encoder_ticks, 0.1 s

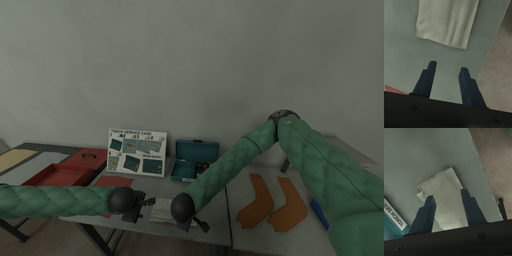R joints 92 20 -122 136 -125 82 58, 463 -7 74, 30 -11 -95, -86 40 -32, 41. L joints 76 63 -107 142 42 -73 -11, 502 219 81, 33 -6 -94, -93 17 -34, 37. Torso joints 754. Camera 153 -1 719, 87 -4 -49, -5 -100 0
3093,2274,658,3594,624,2985,2711,41,2911,2762,828,3668,2522,1219,1920,37,754

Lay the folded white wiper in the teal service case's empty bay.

3082,2290,693,3569,687,2964,2736,43,2939,2780,834,3651,2609,1220,1866,38,758
